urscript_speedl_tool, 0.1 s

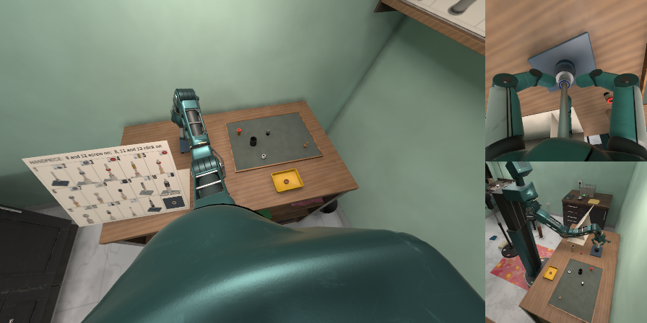R -250 595 515, 0 100 0, 78 0 -62, 35, tips 0 -26 136, 22 13 136, -22 13 136. Base. Camera 1493, 0 86 52, 100 0 0

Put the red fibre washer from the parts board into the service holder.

speedl(in_tool([0.000, -0.002, -0.158, 0.00, 0.00, 0.00]), a=5)
rq_move(194)
set_thumb([0.000, 0.000, 0.000])
set_index([0.000, 0.000, 0.000])
set_middle([0.000, 0.000, 0.000])
set_base([0.000, 0.000, 0.00])
